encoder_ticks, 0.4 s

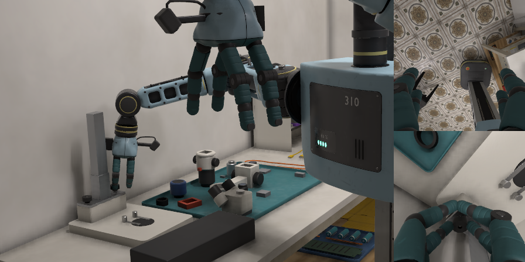R joints 79 108 -91 86 94 -70 -90, 313 -658 87, 13 -6 -99, 37 93 0, 0, tips 18 -8 127, 19 3 126, -19 18 130, -19 -16 130. L joints 132 34 -103 66 -62 115 -56, 495 236 430, 0 0 -100, 0 -100 0, 112, tips 19 66 131, 19 -66 131, -19 -66 131, -19 66 131. Torso joints 625. Base. Camera 887 901 567, -45 -87 -20, -88 47 -5
2944,3272,1016,3027,3118,1247,1023,0,18,-8,127,19,3,126,-19,18,130,-19,-16,130,3554,2437,878,2795,1340,3353,1406,112,19,66,131,19,-66,131,-19,-66,131,-19,66,131,625,0,0,2048

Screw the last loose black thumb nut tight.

2948,3265,1007,2996,3149,1246,844,24,19,-22,131,19,21,130,-19,21,131,-19,-22,131,3554,2437,878,2795,1340,3353,1406,112,19,66,131,19,-66,131,-19,-66,131,-19,66,131,625,0,0,2048
